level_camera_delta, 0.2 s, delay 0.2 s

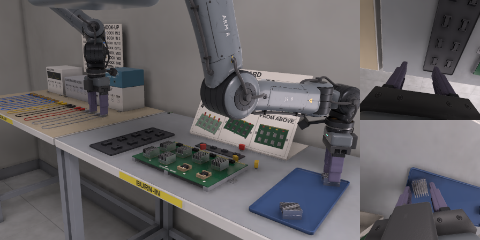R 421 368 808, 0 100 0, -21 0 -98, 46. L -300 280 1155, 0 100 0, 74 0 -68, 60. Base. Camera 403, 0 26 96, 100 -1 0

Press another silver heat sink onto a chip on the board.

R500507500 L500500500
